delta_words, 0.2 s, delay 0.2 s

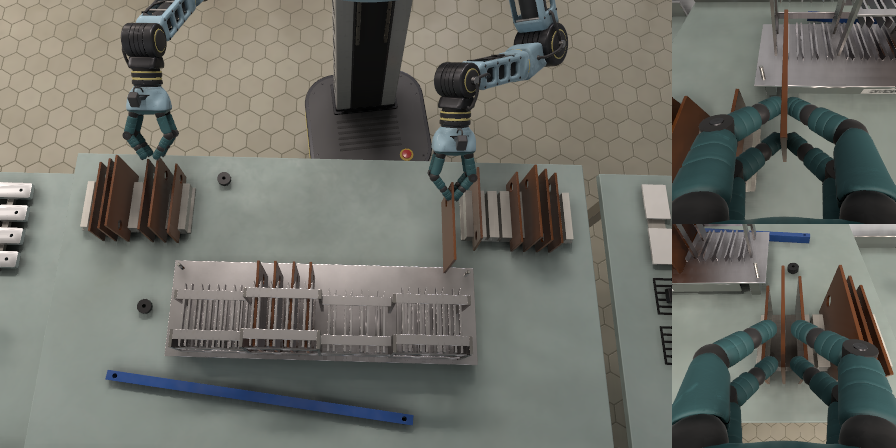R -389 1084 510, -2 57 -82, -100 0 3, 11, tips 19 -14 131, 19 14 131, -19 13 131, -19 -13 131. L 226 1083 418, 0 57 -82, -100 2 1, 0, tips 18 7 130, 19 -7 130, -19 -7 130, -19 8 130. Base. Camera 1243, -1 95 31, 100 1 0

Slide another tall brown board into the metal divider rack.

R right 2 down 39 near 7 tipaway 1 cw 1 tipleft 1 open 1t500500500i500500500m500500500r500500500 L right 1 down 10 near 44 tipaway 1t500477485i500535474m500534474r500465474 B500500500
